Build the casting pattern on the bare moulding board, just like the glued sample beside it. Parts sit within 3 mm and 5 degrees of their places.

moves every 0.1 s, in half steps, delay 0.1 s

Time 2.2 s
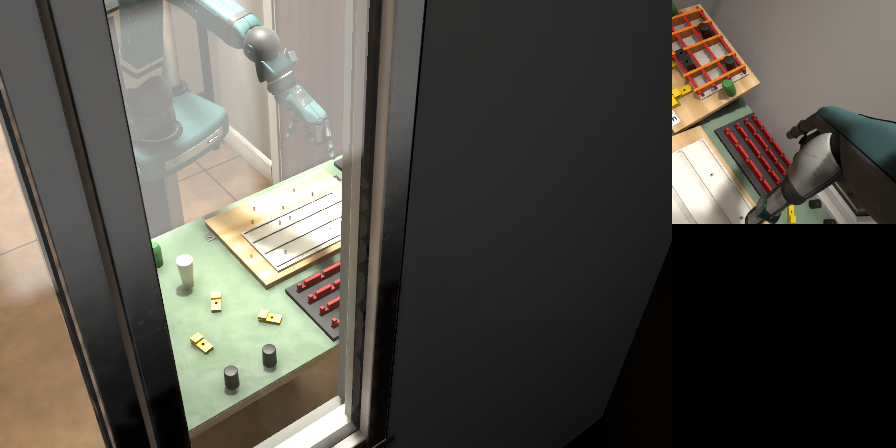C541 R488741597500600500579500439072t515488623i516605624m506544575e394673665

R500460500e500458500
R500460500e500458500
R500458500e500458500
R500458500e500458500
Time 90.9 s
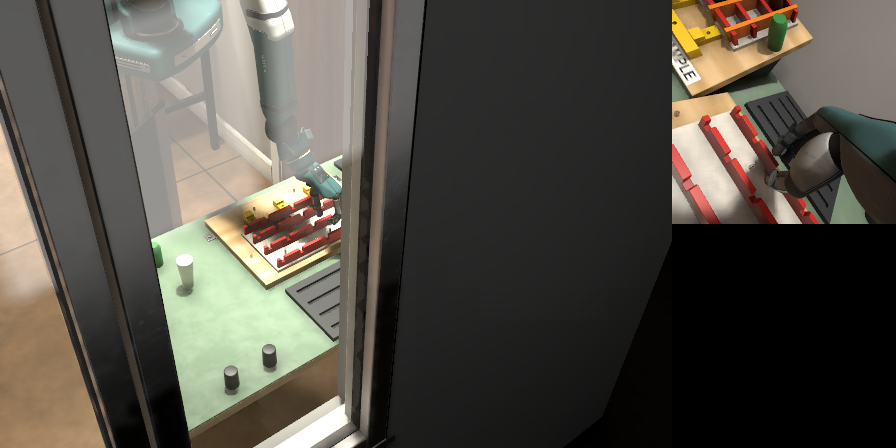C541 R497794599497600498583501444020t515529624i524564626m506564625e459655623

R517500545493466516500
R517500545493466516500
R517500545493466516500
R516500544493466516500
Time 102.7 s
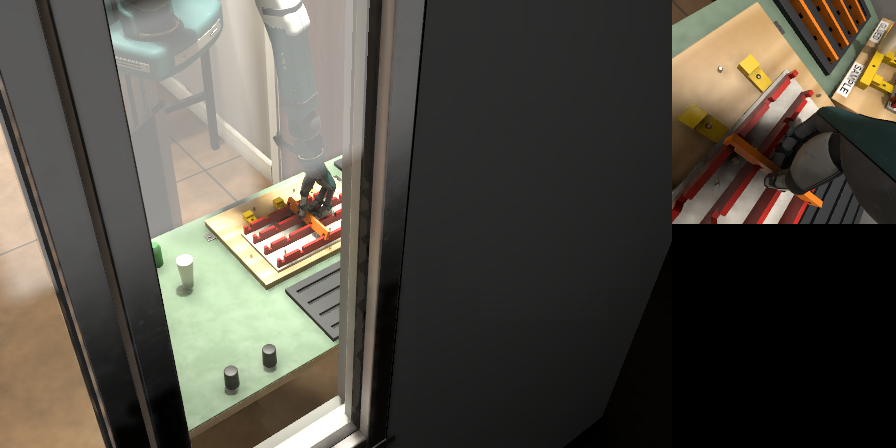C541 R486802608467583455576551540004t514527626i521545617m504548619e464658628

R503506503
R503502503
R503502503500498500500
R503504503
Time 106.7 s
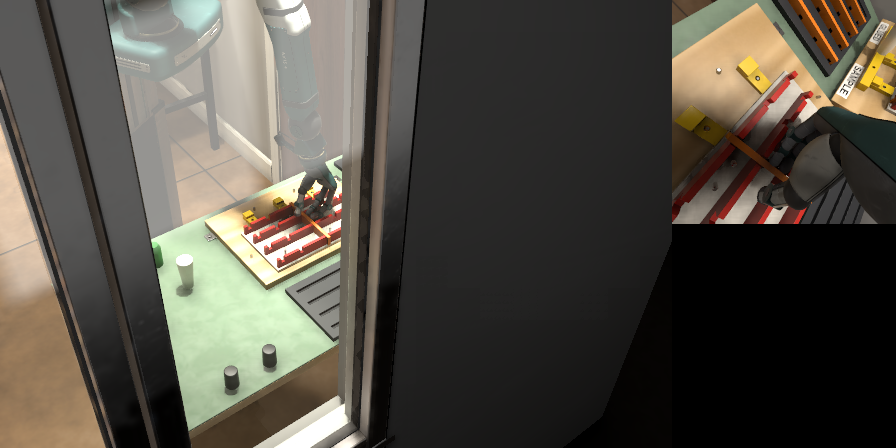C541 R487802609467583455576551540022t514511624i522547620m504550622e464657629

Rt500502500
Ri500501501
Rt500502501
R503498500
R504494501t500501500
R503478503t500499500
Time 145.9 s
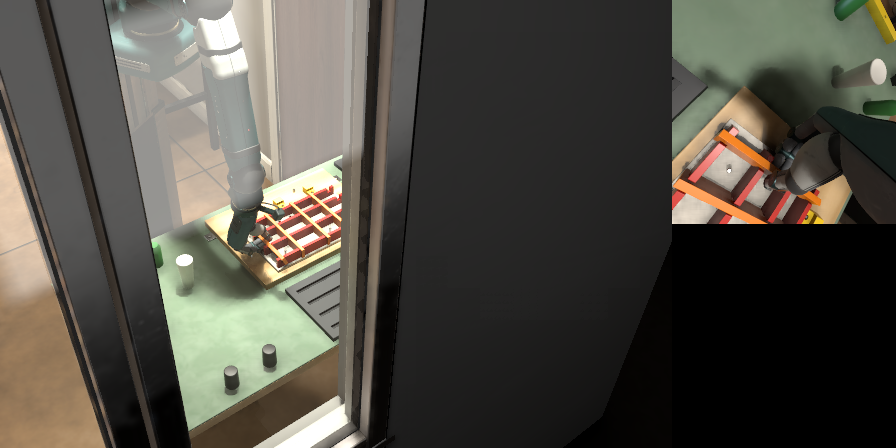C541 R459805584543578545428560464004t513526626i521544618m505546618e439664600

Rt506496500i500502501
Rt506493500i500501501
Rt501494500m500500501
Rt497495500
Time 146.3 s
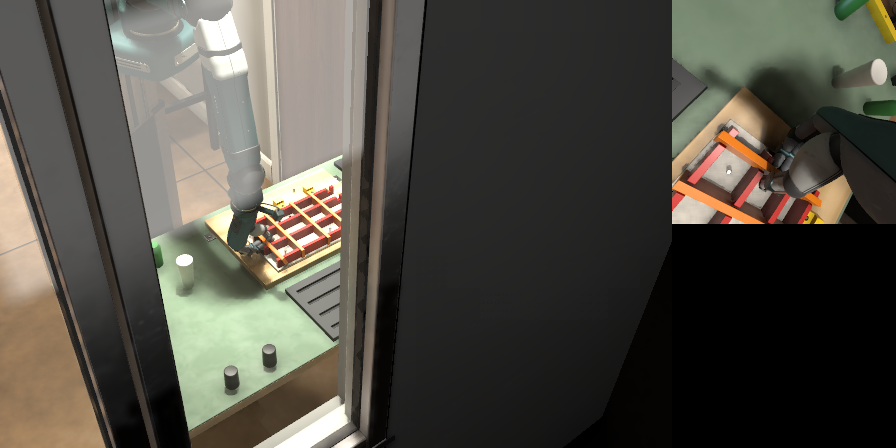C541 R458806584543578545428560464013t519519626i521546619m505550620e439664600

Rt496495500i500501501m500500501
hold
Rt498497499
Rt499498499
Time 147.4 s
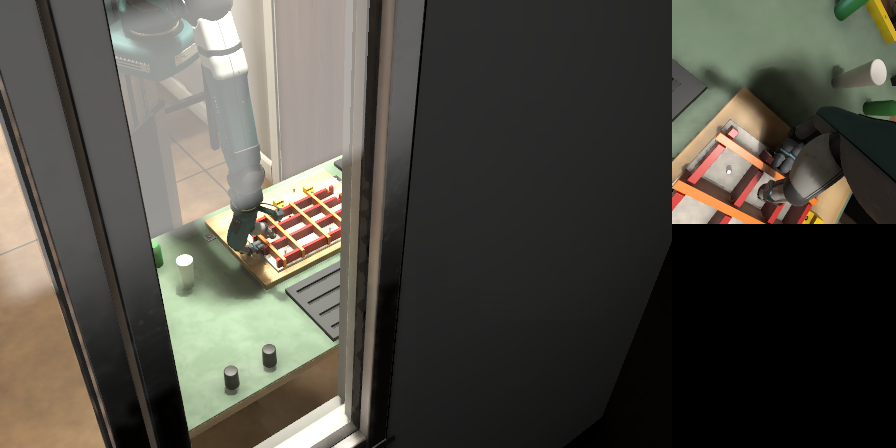C541 R458805584543578545428560464020t515513625i521547620m505550622e438663600

R501460504499496499500
R517456520499478496500
R531464534496460493500
R540478542497450492500
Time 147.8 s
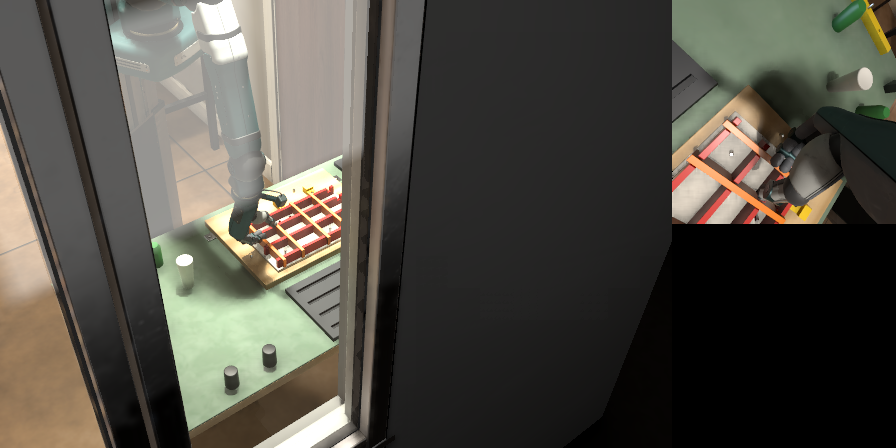C541 R461797588538578550436561453020t515513625i521547620m505550622e440655604

R538488544497448492500
R538494544496448493500
R540496542494448492500
R540498542494448492500
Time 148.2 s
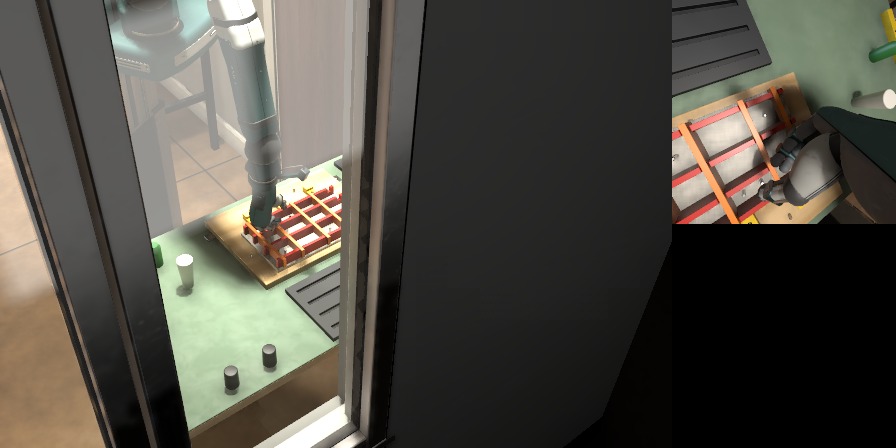C541 R468795596524578559459563434020t515513625i521547620m505550622e445653608

R538500544496450493500
R537500542496450493500
R538500544496450493500
R538498544494448494500
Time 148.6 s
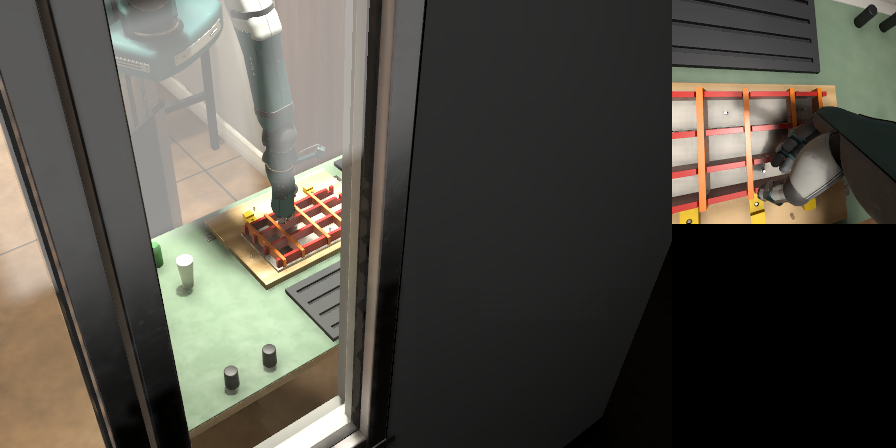C541 R477795607503579561494561421020t515513625i521547620m505550622e453652617

R538498544494448494500
R538500544494450494500
R538500546493450493500
R538498546493450493500
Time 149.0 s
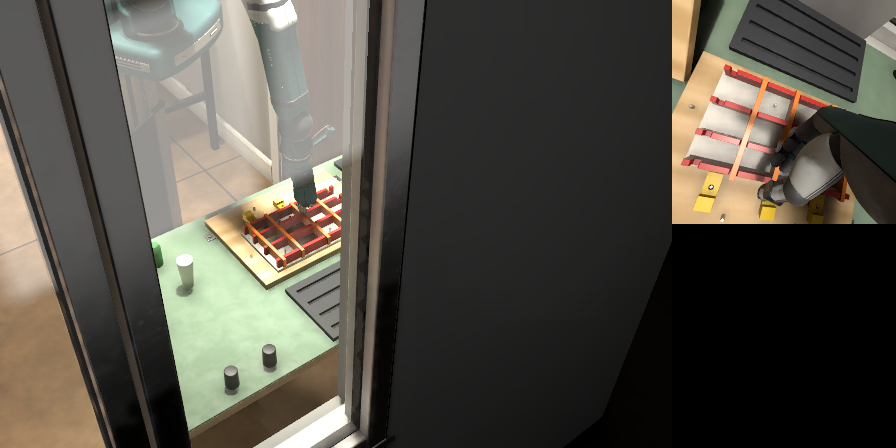C541 R483795615486581556523558422020t515513625i521547620m505550622e457652622

R540498548494448494500
R540498548494448494500
R538500546493450493500
R537500548493450493500
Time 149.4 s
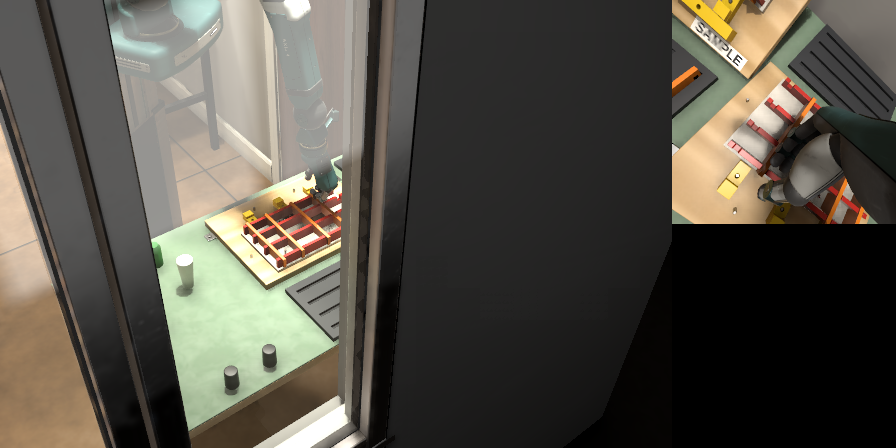C541 R491795625470585544554553434020t515513625i521547620m505550622e463652631

R539498549491450494500
R539498549491448494500
R539500549491448494500
R537500551491450494500
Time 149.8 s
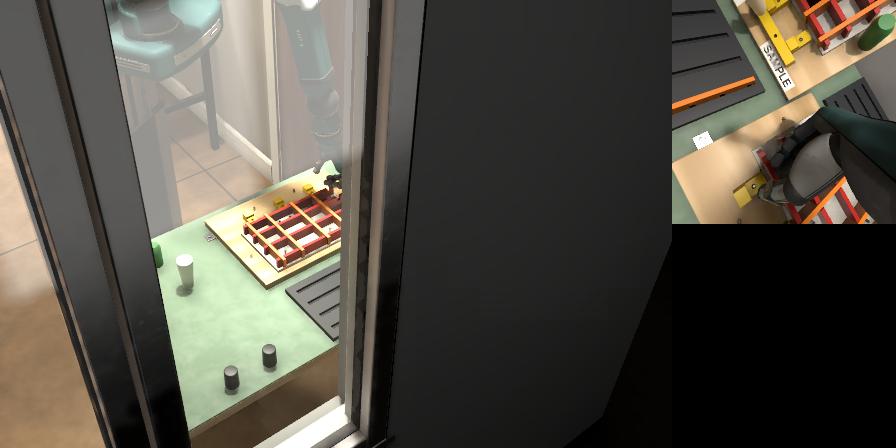C541 R498795634461588525577547457020t515513625i521547620m505550622e467652640

R536498552491450494500
R536498552491450494500
R536500552490450493500
R536500552490450493500
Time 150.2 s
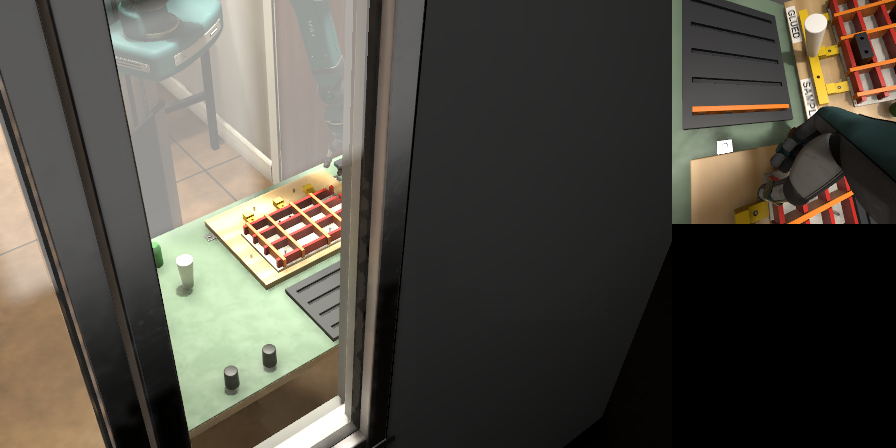C541 R507795645459591501591540490020t515513625i521547620m505550622e471652651

R536500552490450493500
R536502552490450493500
R536506555489450492500
R536512555489450492500
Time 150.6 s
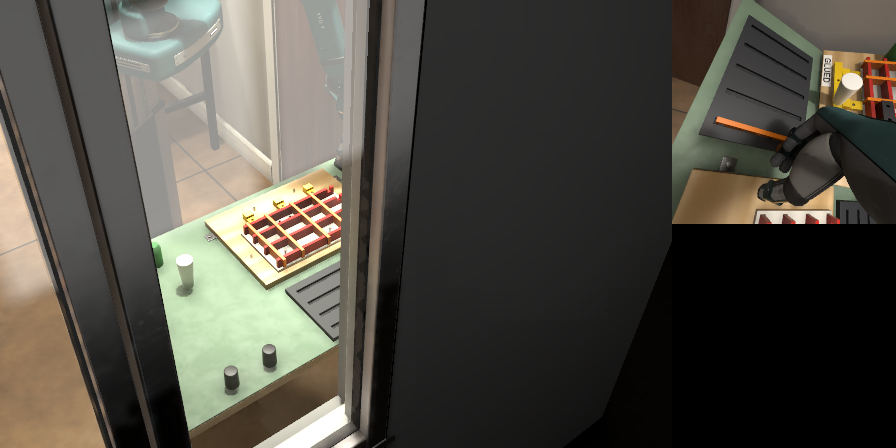C541 R514795655468593480591536521020t515513625i521547620m505550622e474654660

R533520552489452492500
R526532539491462494500
R517538528493476496500
R509526514497488497500
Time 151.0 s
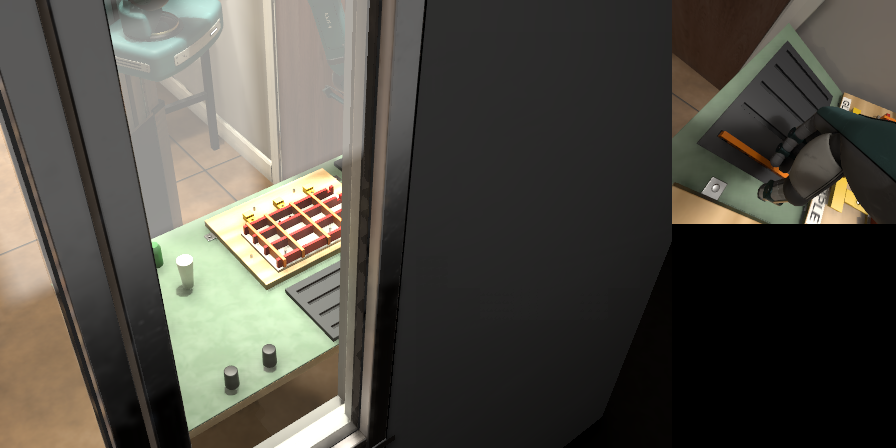C541 R520801663479592466583535543020t515513625i521547620m505550622e476661666

hold
R500500503
hold
R501504501t500503499i500501501m499500500
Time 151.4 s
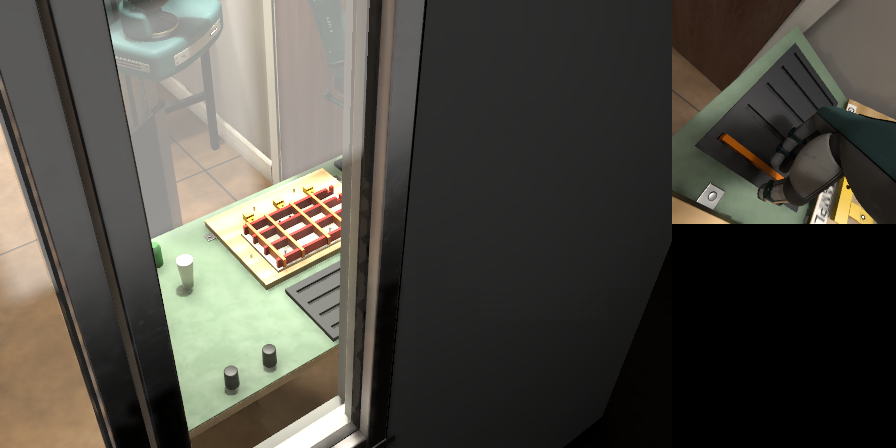C541 R521803664481592465583534544020t515513625i521547620m505550622e477662667

R503522503
R503538503
R501538501
R499528499
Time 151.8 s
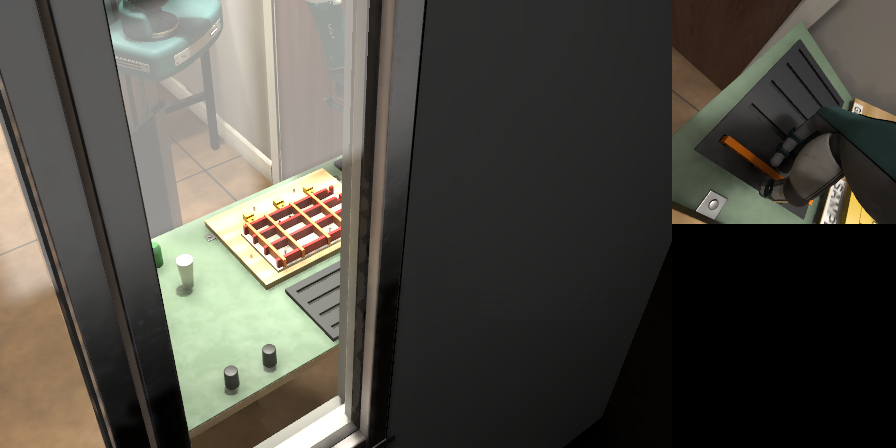C541 R521809664480592465583534544017t515516624i521548621m504550622e478667667

R496514499
hold
Ri499501501
R500502500i499502501
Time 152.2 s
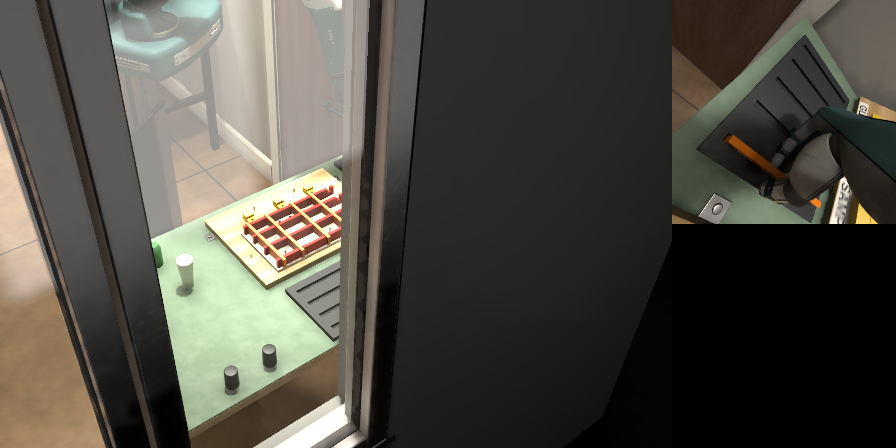C541 R521811664481592465583534544017t515516624i521546621m504550622e479669667

hold
Ri500504502
Rt500511500m501496496
Rt500519500i500497496
Ri501498497
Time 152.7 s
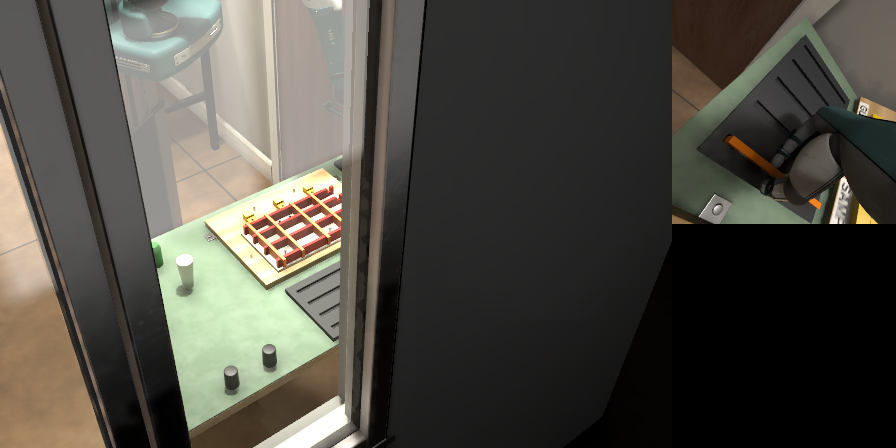C541 R521811664481592465583534544010t515522624i520546621m505548619e479669667

Rt500512500i501497497
Rt501518498i500495495
Rt502524495i499492493m499496499
Rt503529492i498489492m499495498
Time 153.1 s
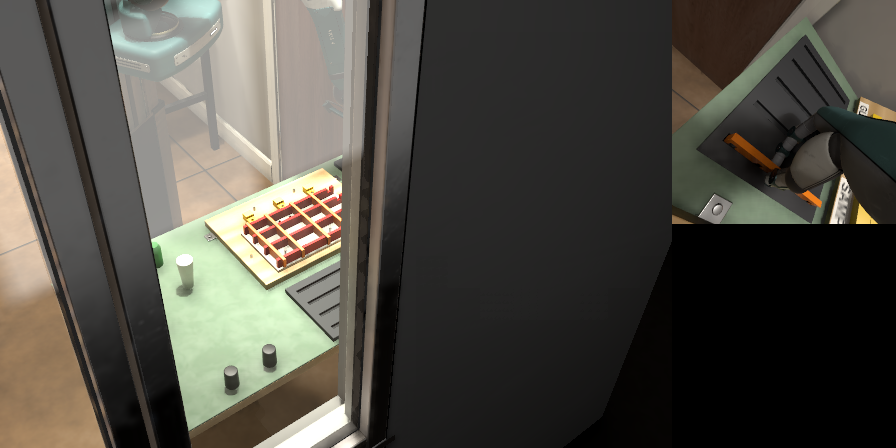C541 R521811664481592465583534544002t514530626i521545617m505549619e479669667

Rt504532488i498485490m500492497
Rt505532487i499486491m502489494
Rt505531487i498486492m503486491
hold
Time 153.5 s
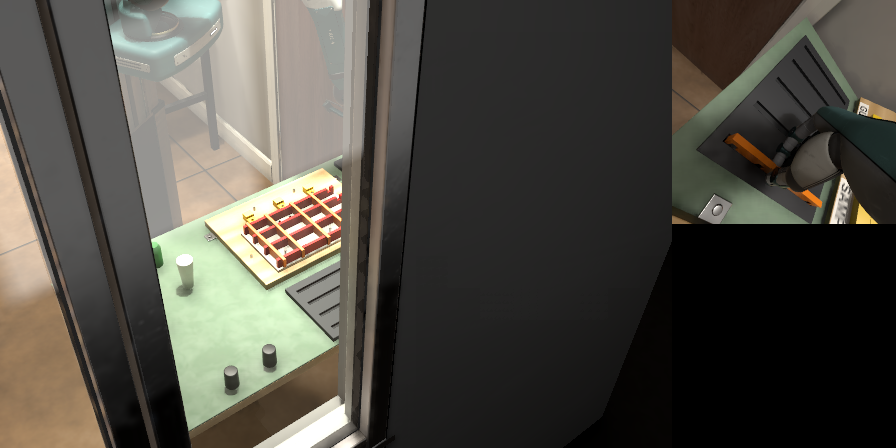C541 R521811664481592465583534545002t514530626i520545617m503549620e479669667

hold
hold
R499484499t501507499i500498499m500499499
R497462494
R494438480499500501500
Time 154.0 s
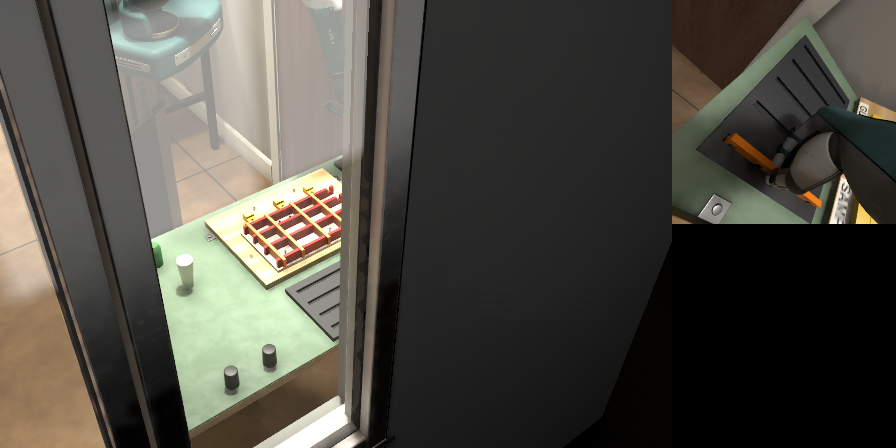C541 R521810664481592465583534545002t514529626i521544617m504548620e478668667

R488426463497500503500t501510498
R480436438496500504500t500510498
R473458414493500507500i499498499
R468476401494500509500
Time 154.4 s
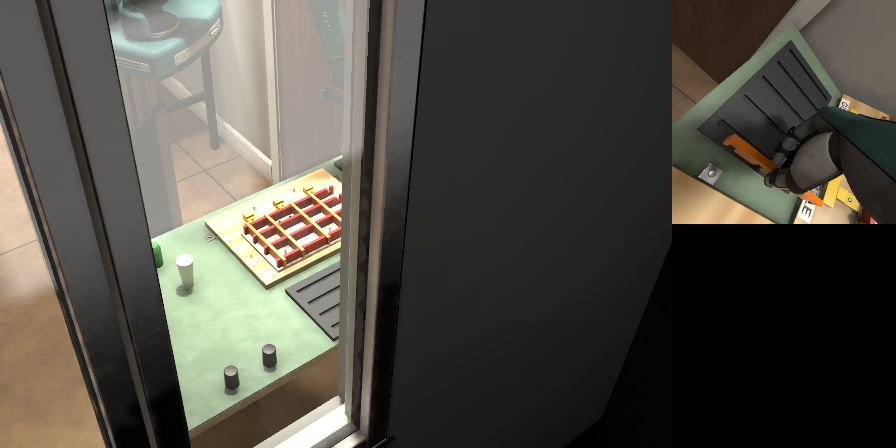C541 R518795654479590463582537544003t514528626i521545618m504549620e473654660

R468488396494500509500
R468496396494500509500
R468504401496500507500
R475518425497500506500
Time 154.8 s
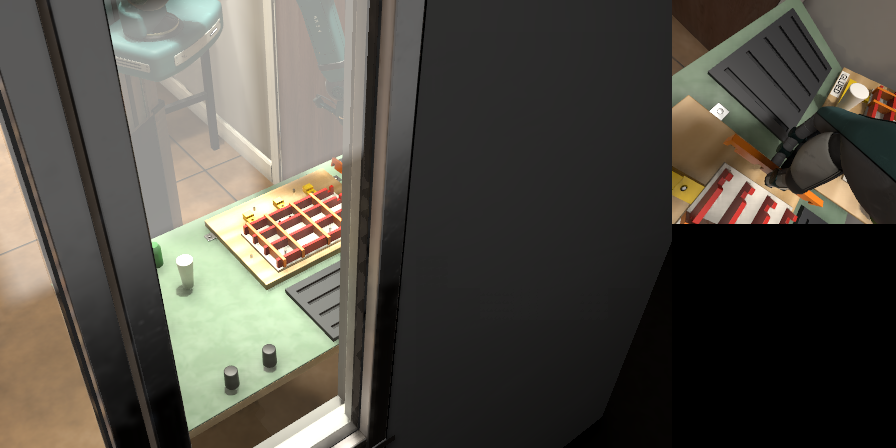C541 R511793633474587459580544542003t514529626i521545618m504549620e470653647

R486528455497500503500
R493522479
hold
R500500497
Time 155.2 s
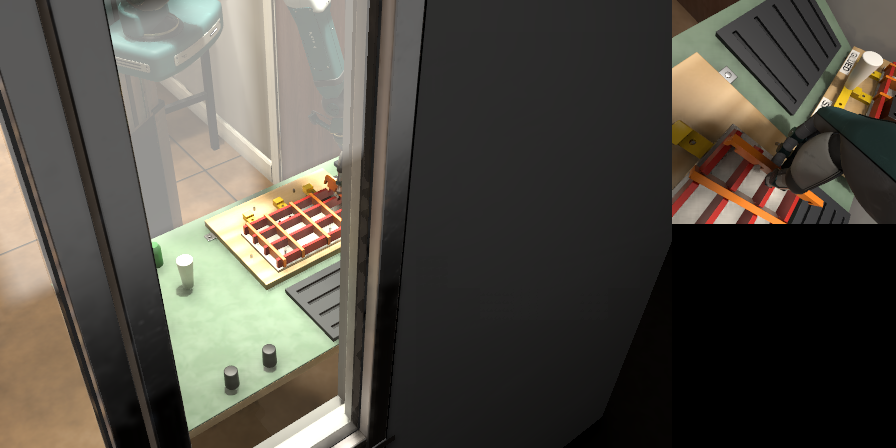C541 R508797625472586458579546541003t514529626i521545618m504549620e471656643

hold
hold
hold
R500506500501502504500
R497510500504502507500
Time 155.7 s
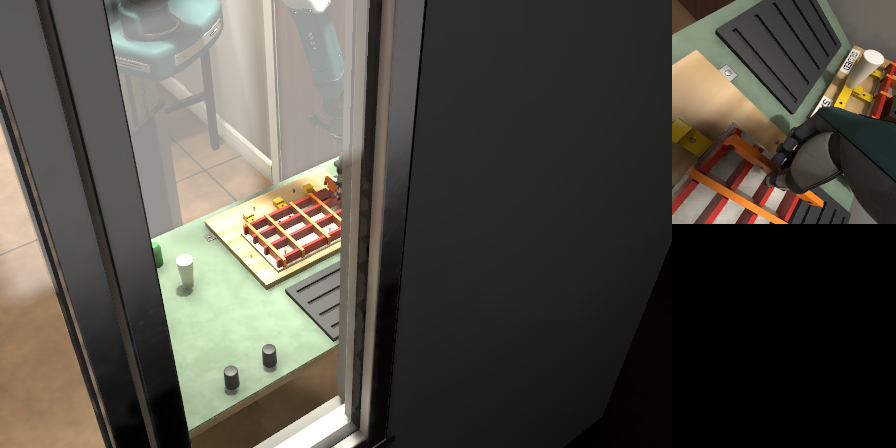C541 R509797625472586458579546541003t514529626i521545618m504549620e471656643

R497514500503502506500
R500516500
R500516500
R500514500
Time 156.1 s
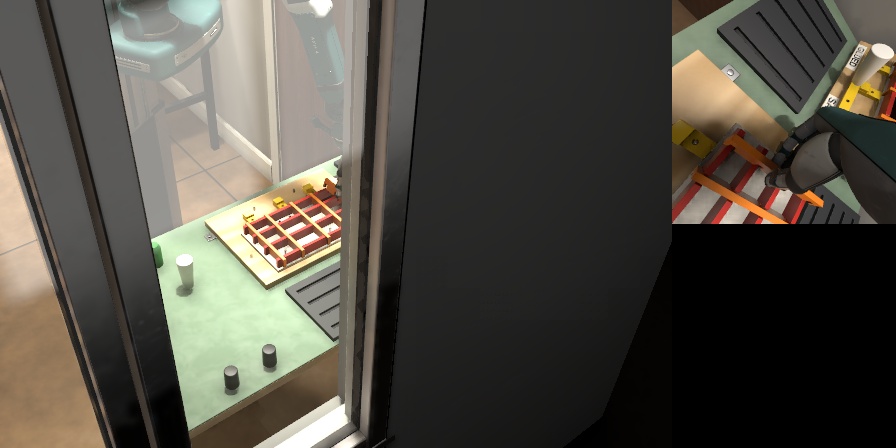C541 R508800625469586460578548541003t514529626i521545618m504549620e471659643

R500512500
R500510500
R501508501
R503504503500498500500
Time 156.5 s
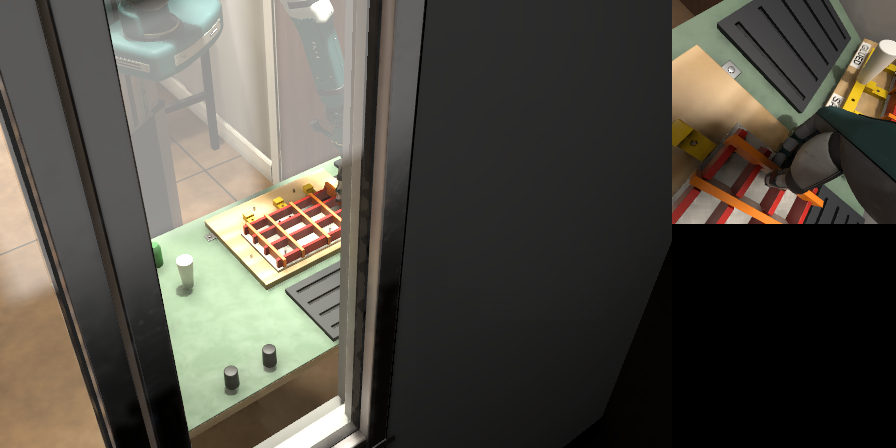C541 R508803625469586460578548541003t514529626i521545618m504549620e472662642

R504502504
R503502503
R501504501
R500504500
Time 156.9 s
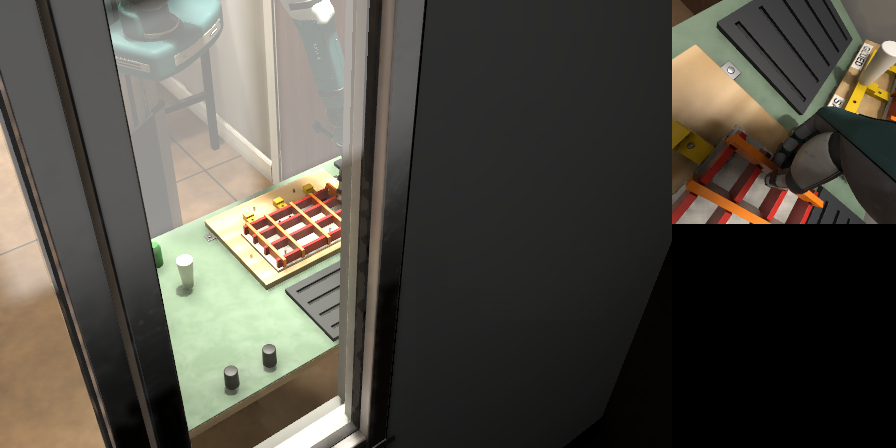C541 R509803625469586459577548542003t514529626i521545618m504549620e473663643

R500506500
R500506500
R500504500
R500504500
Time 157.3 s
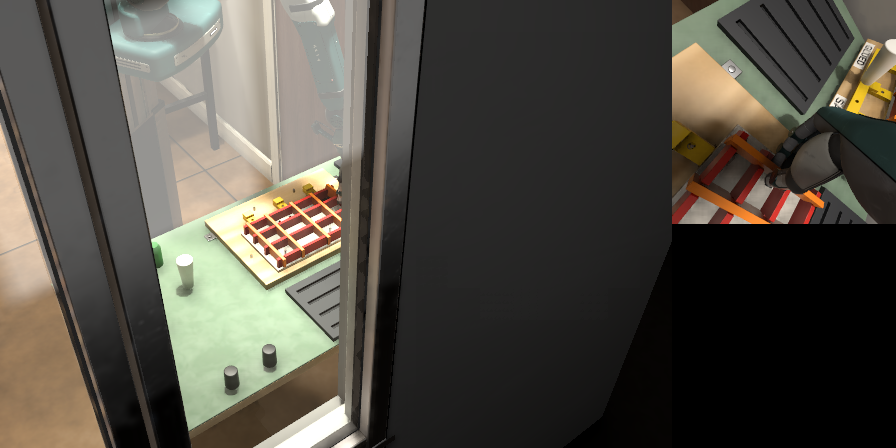C541 R509805625469586459577548542003t513528626i521545618m504549620e473664643

hold
hold
hold
Rt503498500i500501501m500502502
Rt505496500m500503502
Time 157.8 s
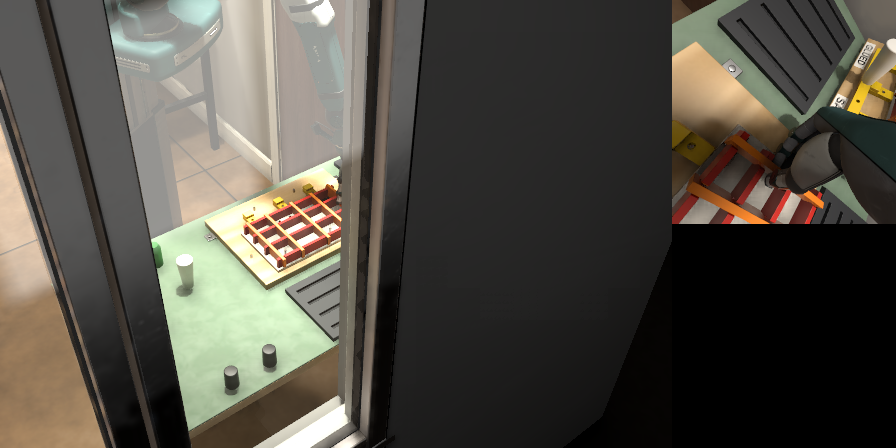C541 R509805625469586459577548542004t513528626i521545618m504549620e473664643

Rt506497500i500502501m499504502
Rt506496500i500502501m500501501
Rt501496500i500501501
Rt497496500
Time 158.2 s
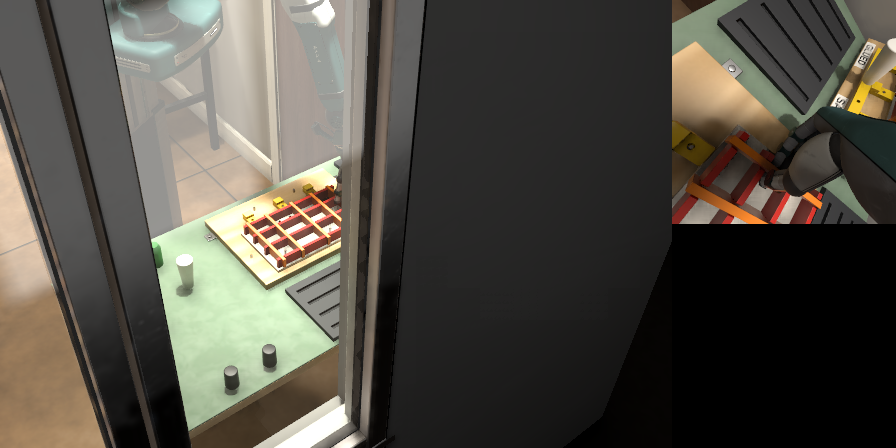C541 R509805625469586459577548542012t520523626i521548620m504551622e473664643

Rt496496500i500499500m500499500
Rt497496500
Ri500499500
Rt499497499i500499500
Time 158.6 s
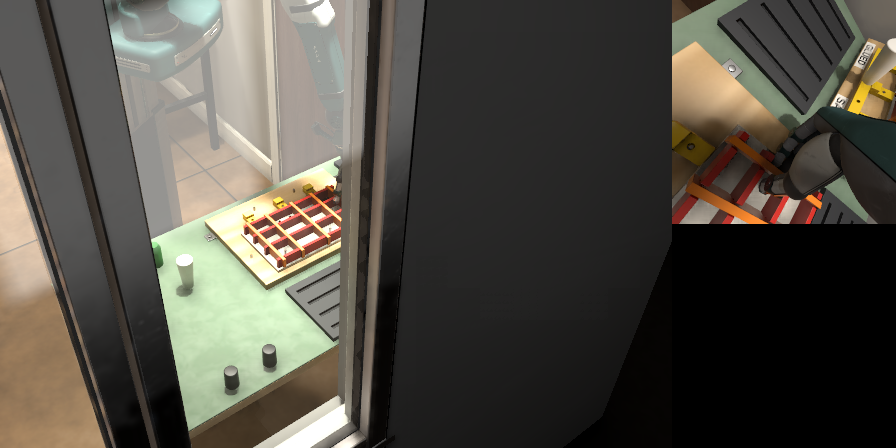C541 R509805625469586459577548542015t516519626i521547620m504551622e473664643

Rt499497499
Rt499496500
Rt499509499i502517505m502515503
R501498501t500503499i503526505m502524503
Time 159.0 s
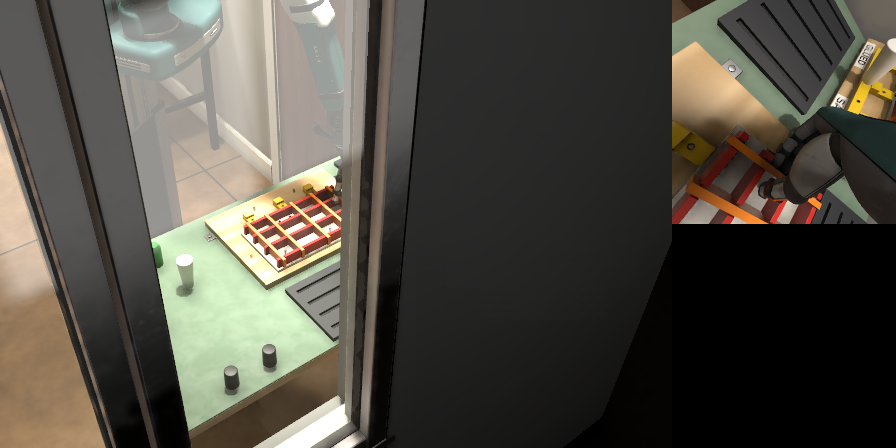C541 R509805625469586459577548542019t515515626i521547620m504551622e473664643

R504492501m502522502
R503474500i502517501m501515501
R499456496500502500500i501508501m501508501
R490442473500512497500m501502501
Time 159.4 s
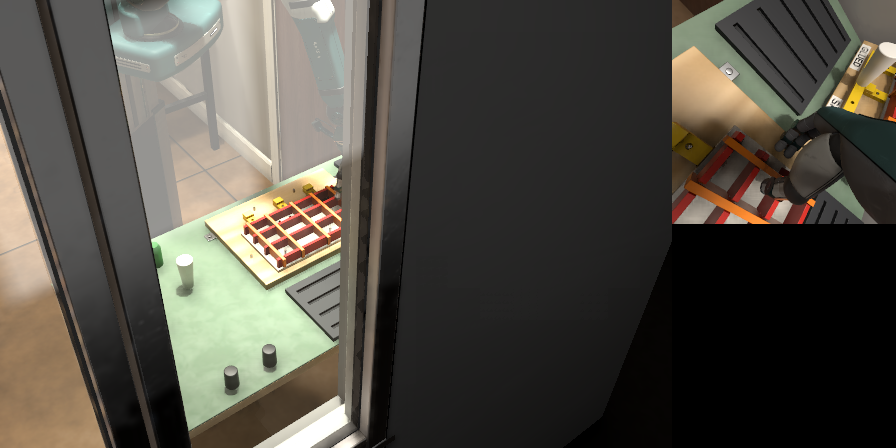C541 R509800625469586459578548541042t515519624i524575625m506576625e472659643

R480438446500524494500
R474454427501534493500m500499500
R471476418501538493500
R470492417501538490500
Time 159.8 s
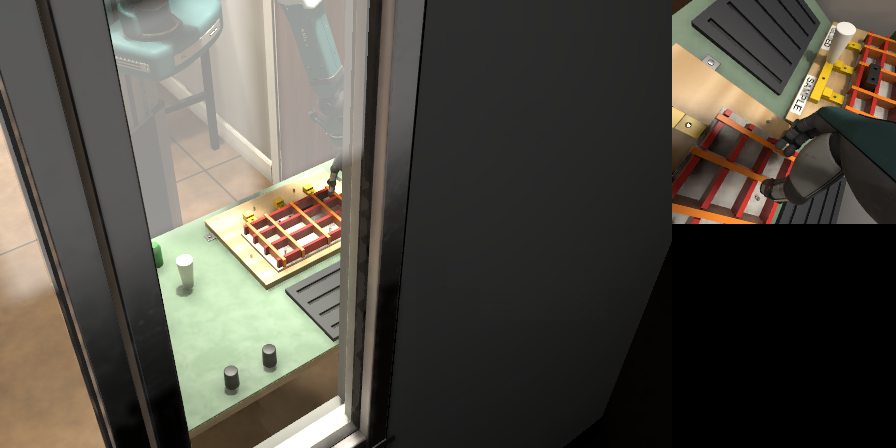C541 R505791614466588466586544526042t515518624i524576626m507576626e467652638

R470496417501538490500m500499500
R468498415501538490500
R467500414500538489500
R465500413500536489500
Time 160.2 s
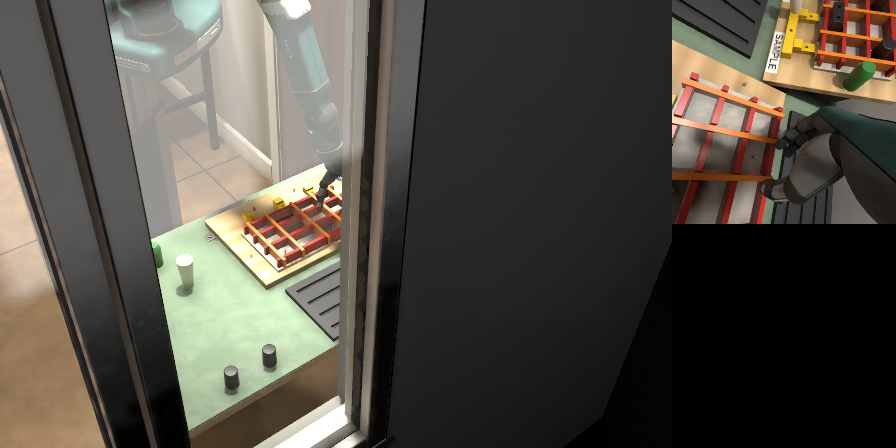C541 R498790595464591478593536497042t515518624i524576626m506575626e459652625

R465500413499536490500
R465500413500536489500
R464500411500538489500
R463500410498538487500
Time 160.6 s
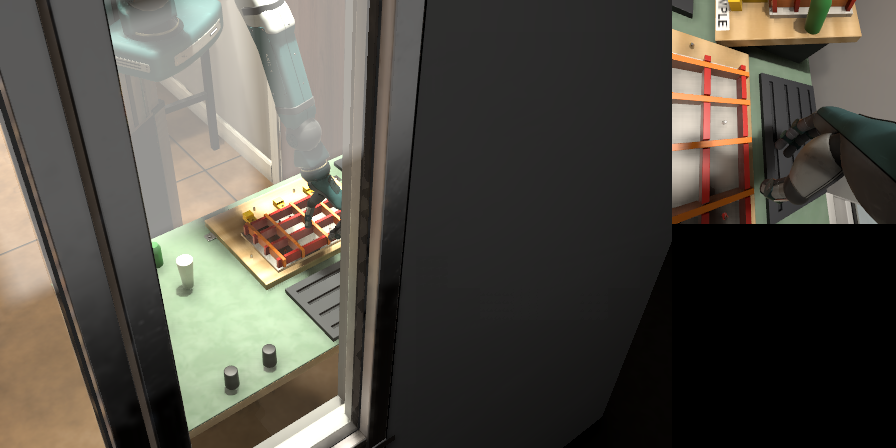C541 R492790577467593488591529472042t515518624i524576626m506575626e453653616

R464498408498536487500
R463498407498536487500
R460500407498536487500
R461500406497536486500
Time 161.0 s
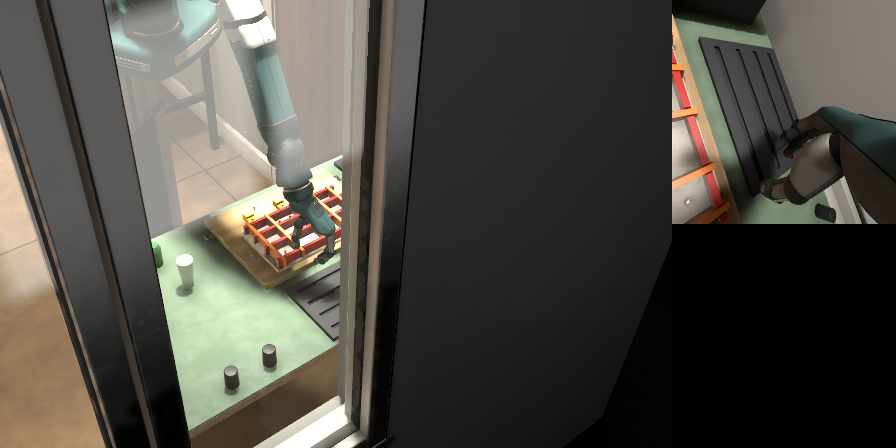C541 R486790561472596495584522450042t515518624i524576626m506575626e447656609

R460500404497536486500
R458500403497536486500
R458498400497536486500
R457498398496536484500
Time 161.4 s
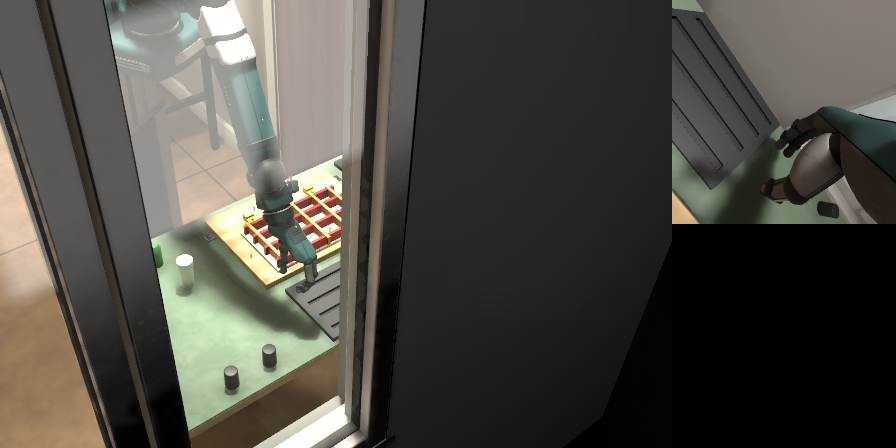C541 R478790540481598500569513429042t515518624i524576626m506575626e440661601

R455500397494534483500
R455506397494534483500
R458514400496532484500
R467526422496524487500
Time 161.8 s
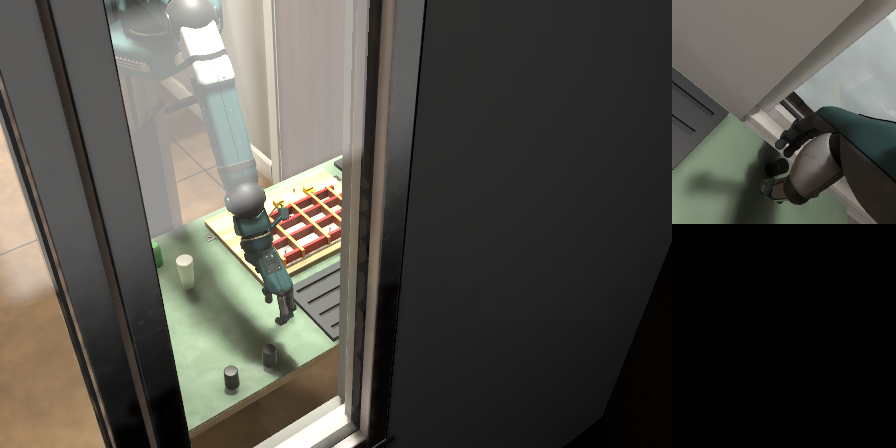C541 R469792516494600501547504412042t515518624i524576626m506575626e430673593

R477534449496516490500
R487524476
R496510493499502499500
hold
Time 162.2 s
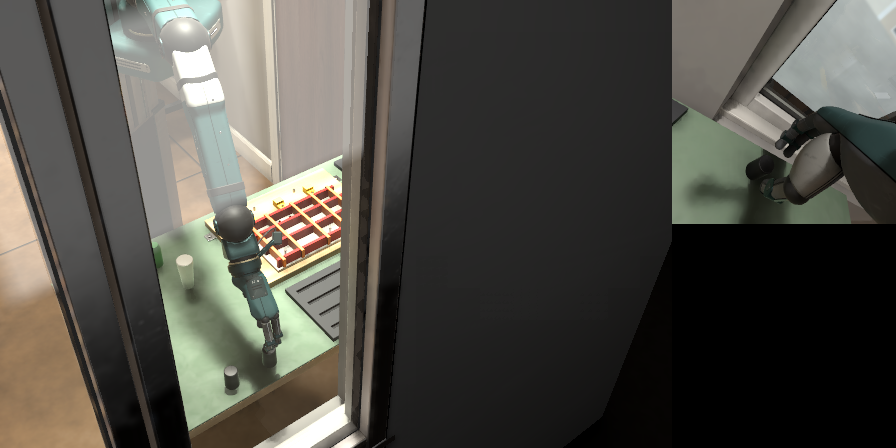C541 R467796509498600500541501409042t515518624i524576626m506575626e428680591

hold
R504514493
R510528484
R510536487
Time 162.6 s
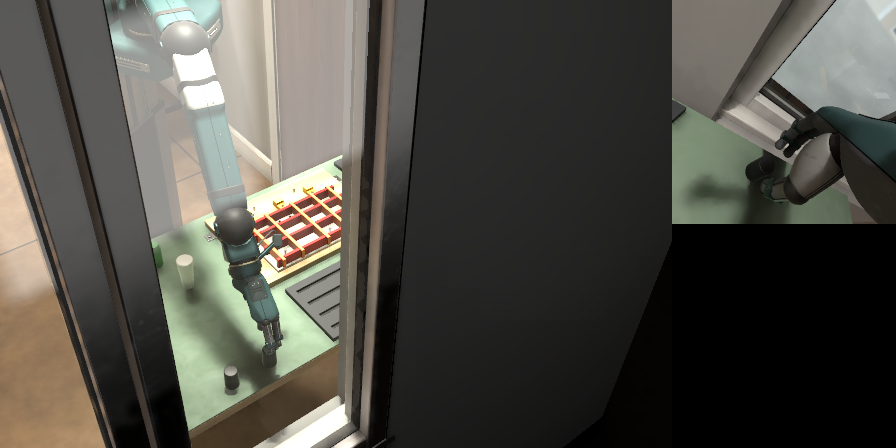C541 R467798508498600500541501409042t515518624i524576626m506575626e428682591

R506536494
R501530499
R500522500
R500512500
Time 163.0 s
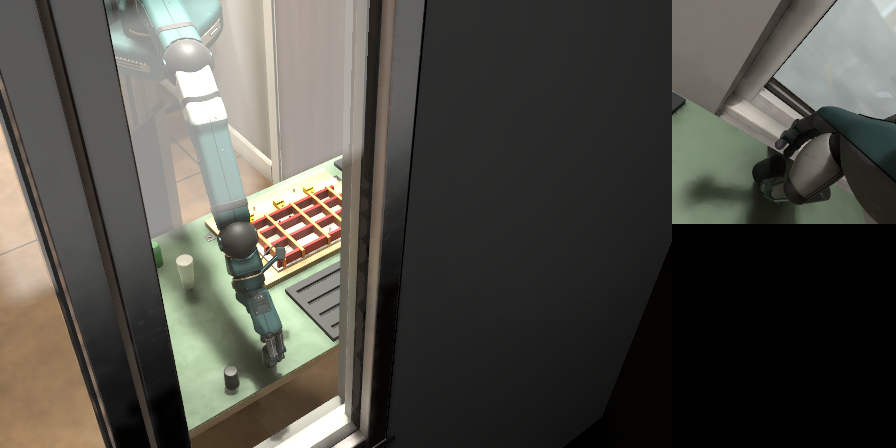C541 R468805507499600500541501409042t515518624i524576626m506575626e428692591

hold
hold
Rt500505500i500494500m500494500
hold
Rt500505500i500494500m500494500
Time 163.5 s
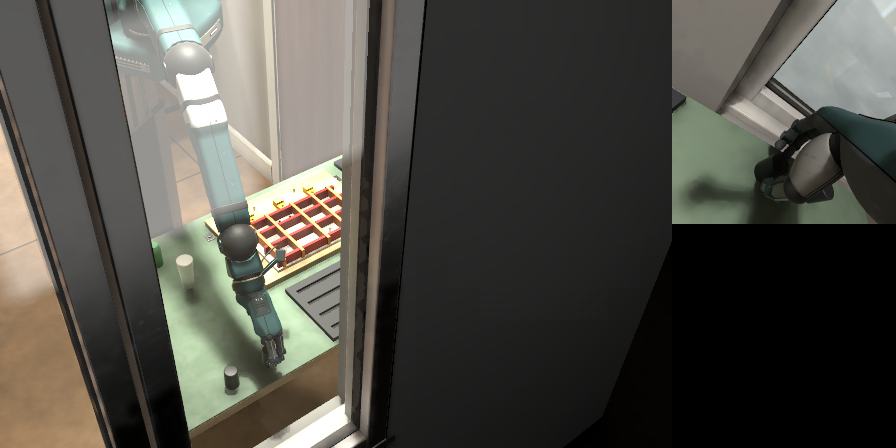C541 R468806507499600500541500409037t515521624i524573626m506572626e428693591

Rt500504500i500494500m500494500
Rt500504500i500494500m500494500
Rt500504500i500494500m500494500
Rt500505500i500494500m500494500
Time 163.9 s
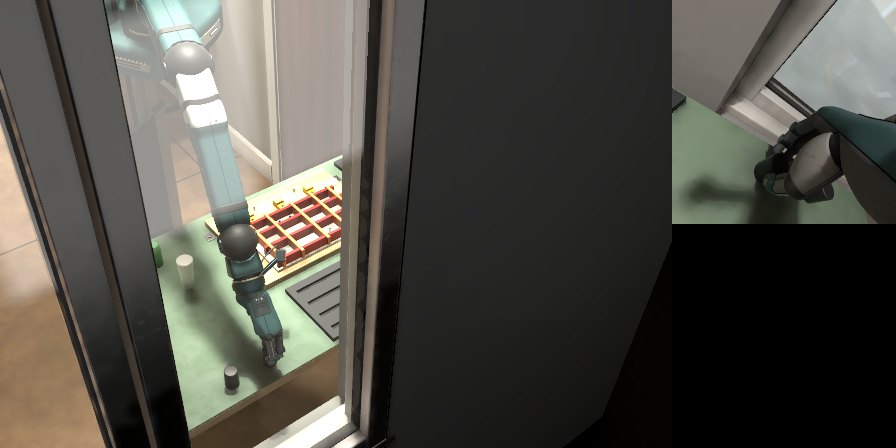C541 R468806507499600500541500409025t516525625i524565626m506565626e428693591

Rt499500500i500494500m500499500
Rt500508498i499496499m500496498
Rt501517495i498494497m500493496
Rt502521494i498493497m499491496
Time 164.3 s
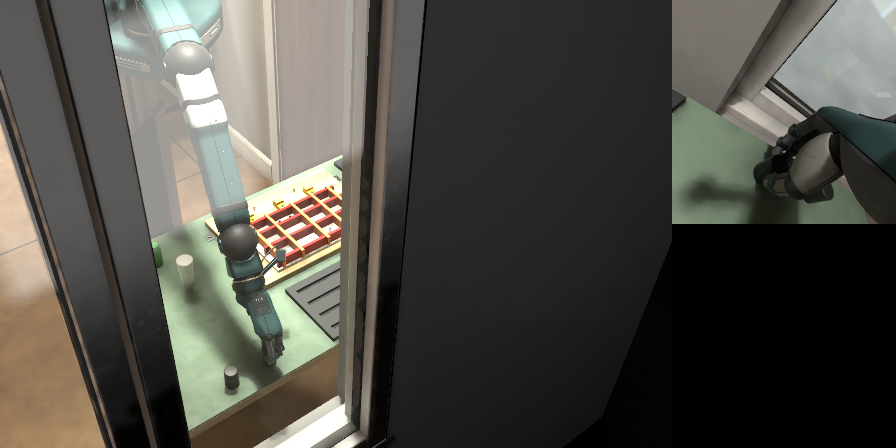C541 R468806507499600500541500409022t515526625i524562626m507563626e428693591

Rt502516496i499494498m499493497
R500496500i499493498
R500480500
R501460504497498500500t501515496
